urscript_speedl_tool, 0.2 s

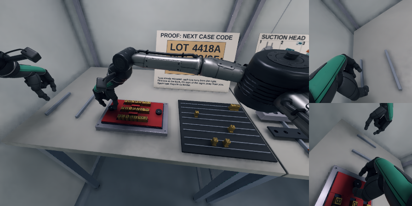R -181 317 336, 0 100 0, -96 0 29, 21, tips 15 22 125, 15 72 125, 6 44 74, -10 40 66, -21 39 60. L -406 270 355, 0 100 0, 21 0 -98, 26, tips 15 -18 124, 15 -75 125, 6 -43 74, -10 -40 66, -21 -39 60. Base. Camera 372, 1 67 74, 100 -1 0

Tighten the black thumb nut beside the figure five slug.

speedl(in_tool([-0.001, -0.001, 0.030, -0.04, 0.01, -0.87]), a=5) # right
rq_move(199) # right
set_thumb([0.000, 0.000, 0.000]) # right
set_index([0.000, 0.000, 0.000]) # right
set_middle([0.000, 0.000, 0.000]) # right
set_ring([0.000, 0.000, 0.000]) # right
set_little([0.000, 0.000, 0.000]) # right
speedl(in_tool([0.000, 0.000, 0.000, 0.00, 0.00, 0.00]), a=5) # left
rq_move(187) # left
set_thumb([0.000, 0.000, 0.000]) # left
set_index([0.000, 0.000, 0.000]) # left
set_middle([0.000, 0.000, 0.000]) # left
set_ring([0.000, 0.000, 0.000]) # left
set_little([0.000, 0.000, 0.000]) # left
set_base([0.000, 0.000, 0.00])
